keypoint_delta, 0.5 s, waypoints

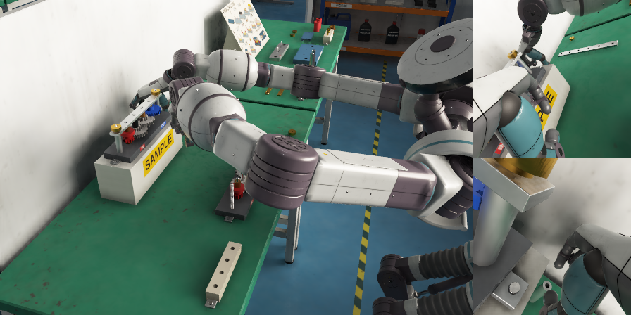R -317 801 1497, -9 100 2, -98 -9 17, 26, tips 24 26 133, 25 90 135, 9 54 92. L -160 723 1213, -3 100 6, 40 7 -91, 16, tips 24 -33 133, 26 -84 135, 9 -54 93. Base. Camera 877, 0 55 84, 100 0 0

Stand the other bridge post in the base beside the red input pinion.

R501537500492499501510501498t500505500i500490500m500500500 L500500500t500500500i500500500m500501499 B500500500
